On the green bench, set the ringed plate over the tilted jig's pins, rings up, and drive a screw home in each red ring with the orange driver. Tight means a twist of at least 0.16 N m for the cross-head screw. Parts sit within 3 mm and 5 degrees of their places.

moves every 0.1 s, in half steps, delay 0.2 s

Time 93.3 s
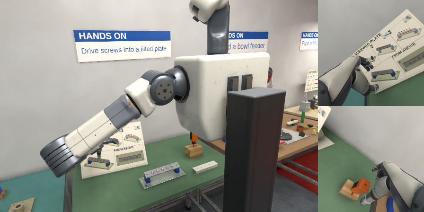C515 R548608547499600500458500591065t515492624i515602625m506543577r490540567l479539560e632578491 L401625484484591539533542415050t515486624i523421626m506421625r490460566l479461559e423563368

Rm500552517r498563528l491562529
Rm500525502r500536507l494551506
Rm500510499r501517498l499524494
Rr500508498l501511494
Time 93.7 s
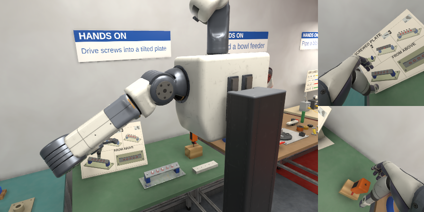C515 R548608547499600500458500591096t515488623i521605624m504597626r487587623l473575610e632578491 L401625484484591539533542415050t515486624i523421626m506421625r490460566l479461559e423563368

Rm500503500r500507499
hold
hold
hold
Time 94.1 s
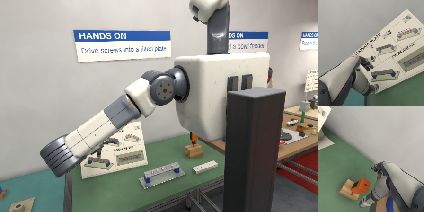C515 R548608547499600500458500591096t515488623i521606624m504606625r488606621l473600605e632578491 L401625484484591539533542415050t515486624i523421626m506421625r490460566l479461559e423563368

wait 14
R500506500t500504501i500497501m500497500r500497500l499498501
R502514500t500516501i500483501m500488500r500488500l499489505
R502526498m500488500l500489505e506500495
R502536498502500498500t500512500i500487500m500488500r500489500l500494502
R502544500i500495500m500488500r500489500l500496501
